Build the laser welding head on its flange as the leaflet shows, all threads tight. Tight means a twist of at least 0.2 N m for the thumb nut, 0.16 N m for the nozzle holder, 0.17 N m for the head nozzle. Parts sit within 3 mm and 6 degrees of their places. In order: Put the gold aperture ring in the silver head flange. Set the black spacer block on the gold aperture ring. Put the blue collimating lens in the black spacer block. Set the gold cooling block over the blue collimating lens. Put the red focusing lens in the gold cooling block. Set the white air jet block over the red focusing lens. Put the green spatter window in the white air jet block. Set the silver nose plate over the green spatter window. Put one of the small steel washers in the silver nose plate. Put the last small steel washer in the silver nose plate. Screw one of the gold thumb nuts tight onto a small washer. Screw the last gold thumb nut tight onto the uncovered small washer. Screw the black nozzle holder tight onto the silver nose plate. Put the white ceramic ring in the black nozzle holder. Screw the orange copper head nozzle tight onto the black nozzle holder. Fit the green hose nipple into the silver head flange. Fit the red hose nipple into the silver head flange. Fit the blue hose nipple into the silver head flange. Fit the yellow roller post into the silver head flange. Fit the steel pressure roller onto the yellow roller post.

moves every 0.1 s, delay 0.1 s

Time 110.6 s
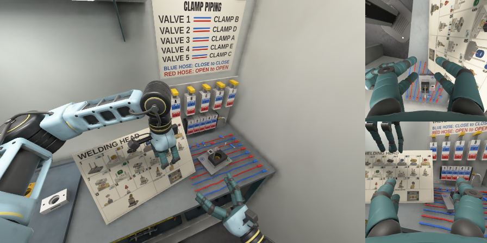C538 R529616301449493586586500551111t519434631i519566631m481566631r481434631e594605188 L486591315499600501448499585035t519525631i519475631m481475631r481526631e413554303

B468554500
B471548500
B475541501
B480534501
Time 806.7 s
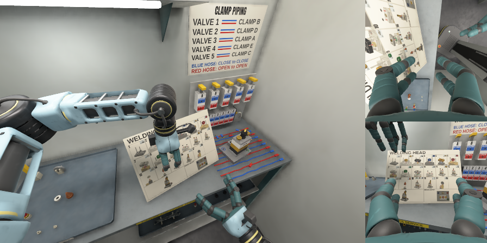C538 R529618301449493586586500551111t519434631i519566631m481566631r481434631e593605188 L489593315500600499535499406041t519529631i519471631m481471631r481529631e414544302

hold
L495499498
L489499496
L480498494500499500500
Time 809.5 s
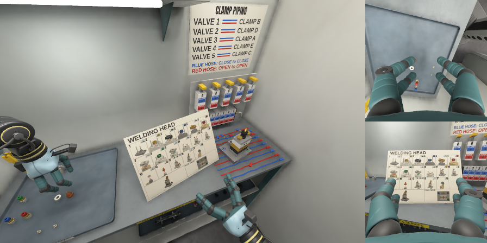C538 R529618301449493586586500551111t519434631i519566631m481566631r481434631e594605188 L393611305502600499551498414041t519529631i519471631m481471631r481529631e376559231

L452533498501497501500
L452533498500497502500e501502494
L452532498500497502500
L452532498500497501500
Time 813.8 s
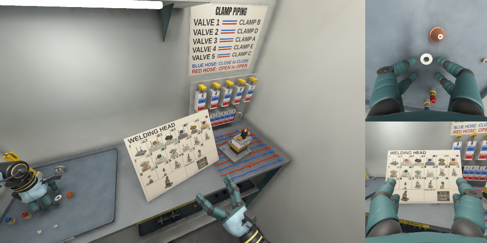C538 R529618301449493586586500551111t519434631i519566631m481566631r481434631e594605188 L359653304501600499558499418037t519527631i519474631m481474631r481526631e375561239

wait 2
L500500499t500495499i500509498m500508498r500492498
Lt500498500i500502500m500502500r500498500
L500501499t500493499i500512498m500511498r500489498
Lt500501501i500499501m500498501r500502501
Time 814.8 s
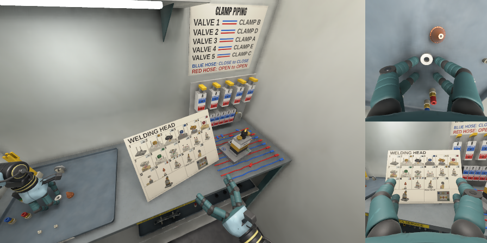C538 R529618301449493586586500551111t519434631i519566631m481566631r481434631e594605188 L359653304501600499558499418030t519523631i519477631m481476631r481524631e375561240

Li500498500
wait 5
L501500499
hold
Lt500499500
L501501499
hold
Li500501500
L501499500
hold
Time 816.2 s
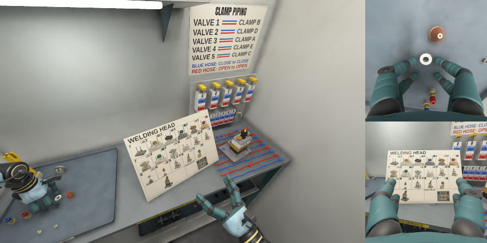C538 R529618301449493586586500551111t519434631i519566631m481566631r481434631e594605188 L359653304501600499558499418032t519524631i519476631m481476631r481524631e375561240

Li500501501
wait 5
Lt500495500i500506499m500504500r500496500
hold
Lm500504500r500496500
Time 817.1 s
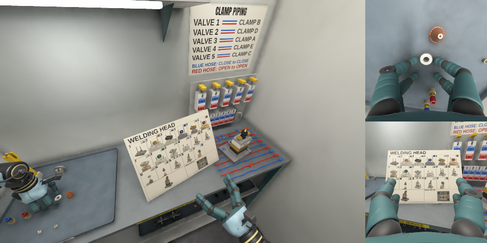C538 R529618301449493586586500551111t519434631i519566631m481566631r481434631e594605188 L359653304501600499558499418023t519520631i519480631m481479631r481521631e375561239

L501500499t500495500i500505500m500504500r500496500
Li500504500m500504500r500496500
Lt500501500i500499500m500504500r500496500
Lt500501500m500504501r500496501
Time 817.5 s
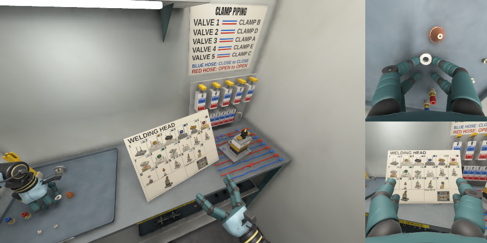C538 R529618301449493586586500551111t519434631i519566631m481566631r481434631e594606188 L359653304501600499558499418021t519518631i519481631m481482631r481517631e375561240

Lm500504501r500496501
Lm500504500r500496500
L500501500m500506500r500494500
Lm500506500r500494500
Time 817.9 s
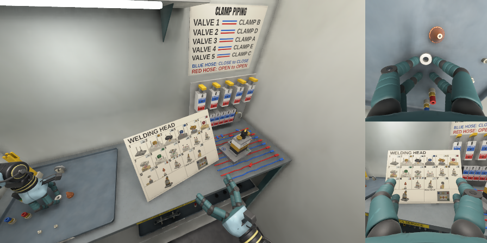C538 R529618301449493586586500551111t519434631i519566631m481566631r481434631e594606188 L359653304501600499558499418023t519519631i519480631m481487631r481513631e375561240

L500500500m500505500r500495500
Lm500505500r500495500
Lm500506500r500494500
Lt500497499i500503499m500503498r500497498
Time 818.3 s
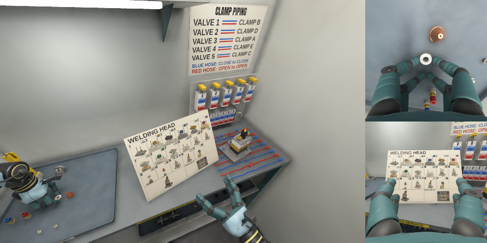C538 R529618301449493586586500551111t519434631i519566631m481566631r481434631e594605188 L359653304501600499558499418023t519519631i519480631m481492631r481507631e375561240

Lt500494498i500509497m500507496r500493496
L501501499t500493498i500510497m500508496r500492496
hold
Lt500495499i500507499m500506498r500494498
Lt500496499i500506499m500505498r500495498
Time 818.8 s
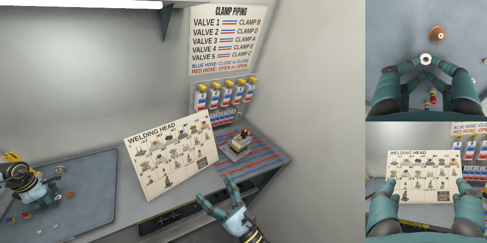C538 R529618301449493586586500551111t519434631i519566631m481566631r481434631e594606188 L359653304501600499558499418019t519517631i519482631m481494630r481506631e375561240

Lt500497499m500504498r500496498
Lt500496499m500505498r500495498
Li500508498m500506497r500494497
Lt500495499m500507497r500493497
Li500509497m500508496
hold
Lt500495498
L501499500m500507497
hold
L501497500
L501496500t500497499i500506498m500505498r500495498
L501494500i500504499m500503499r500497499
L501492500
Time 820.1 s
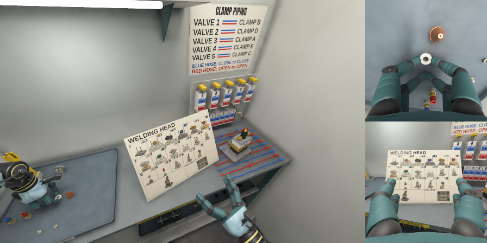C538 R529618301449493586586500551111t519434631i519566631m481566631r481434631e594605188 L359653304501600499558499418019t519517631i519482631m481494630r481506630e375561239

L500491499
L500490499
L500490499
L501490499
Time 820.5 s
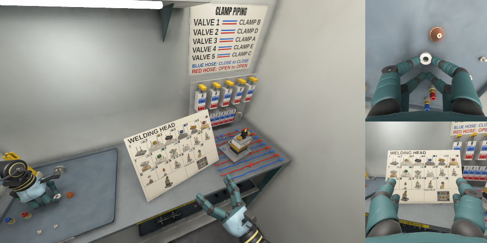C538 R529618301449493586586500551111t519434631i519566631m481566631r481434631e594605188 L359650304501600499558499418019t519517631i519481631m481493631r481506631e375561238

L502492499
hold
hold
hold
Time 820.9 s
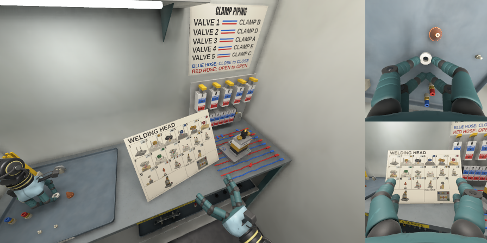C538 R529618301449493586586500551111t519434631i519566631m481566631r481434631e594605188 L359648304501600499558499418019t519517631i519481631m481493631r481506631e375561237

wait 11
L502498499
L503497499
L504495498
L504493498
L506492498
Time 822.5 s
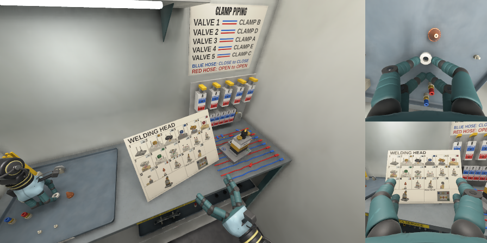C538 R529618301449493586586500551111t519434631i519566631m481566631r481434631e594605188 L360647304501600499558499418019t519517631i519481631m481493631r481506631e375560236

L507491498
L509491497
L511490497500501500500
L512489497
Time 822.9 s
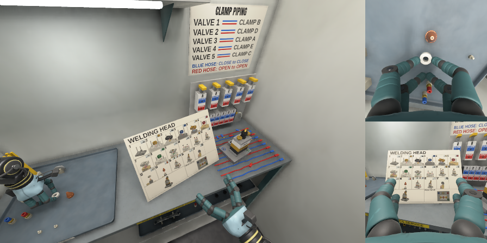C538 R529618301449493586586500551111t519434631i519566631m481566631r481434631e594605188 L362644303501600499558499418019t519517631i519481631m481493631r481506631e376560234

L514488496t500498499i500506498
L515489496
L517489497
L518490497500500500500e502502491
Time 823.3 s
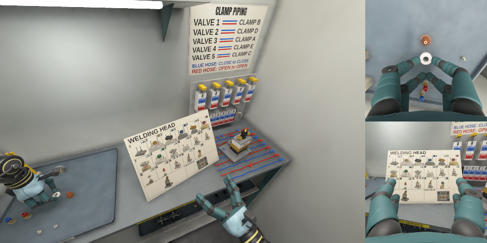C538 R529618301449493586586500551111t519434631i519566631m481566631r481434631e594605188 L366641302501600500557499418020t519518630i519482631m481493631r481506631e376559231

Re500500500 L519491497
L520492497e501502492
L520493496
L520493497
